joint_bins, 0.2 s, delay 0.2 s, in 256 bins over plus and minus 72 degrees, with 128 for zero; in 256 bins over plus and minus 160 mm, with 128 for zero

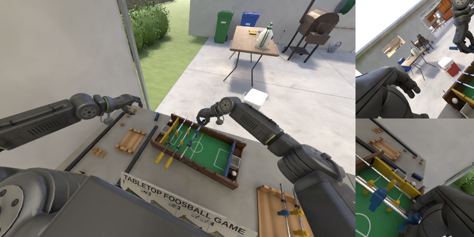R joints 67 13 -75 66 85 -58 -33, 567 57 166, -1 -1 -100, 21 98 -1, 9, tips 12 28 104, 20 49 105, 5 49 105, -9 35 47, -18 35 43. L joints 102 108 -112 129 74 -23 7, 433 359 290, 38 -14 -91, -86 31 -41, 35, tips 13 -16 104, 20 -63 106, 5 -63 105, -8 -33 56, -18 -33 50. Torso joints 793. Base. Camera 127 31 681, 62 24 -75, 36 -93 0

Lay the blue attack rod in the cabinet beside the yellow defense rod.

125 126 129 122 128 130 123 0 128 128 128 128 128 128 128 128 128 128 128 128 128 128 128 128 128 128 128 128 128 128 110 128 128 128 128 128 128 128 128 128 128 128 128 128 128 128 128 128 128 128
